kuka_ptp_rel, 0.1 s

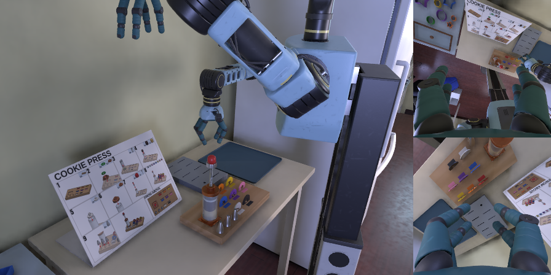R joints 63 44 -79 124 69 -93 42, 362 -118 262, 0 0 -100, 82 57 0, 38, tips 19 -27 131, 19 28 131, -19 27 131, -19 -27 131. L joints 136 35 -100 75 -56 115 -45, 449 194 665, 0 0 -100, 0 -100 0, 112, tips 19 66 131, 19 -66 131, -19 -66 131, -19 66 131. Torso joints 882. Base. Camera 70 902 745, 26 -87 -41, -95 -30 2

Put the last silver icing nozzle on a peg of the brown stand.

END
